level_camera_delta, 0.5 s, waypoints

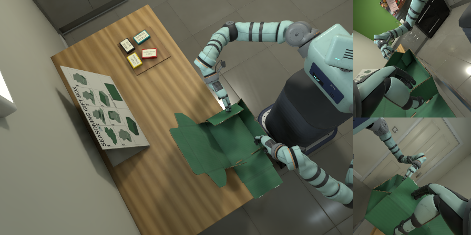R 103 1205 480, 17 92 -36, 38 -40 -83, 75, tips 13 -4 105, 18 84 106, 4 83 105. L 252 1230 292, -15 99 -2, 56 7 -83, 30, tips 13 -17 104, 18 -60 105, 3 -60 105. Base. Camera 2190, -8 94 33, 100 9 0

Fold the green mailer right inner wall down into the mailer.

R500496510491508496499t500501500i500499500m500499500 L498502494501501498486t499493500i500507500m500509500 B500500500
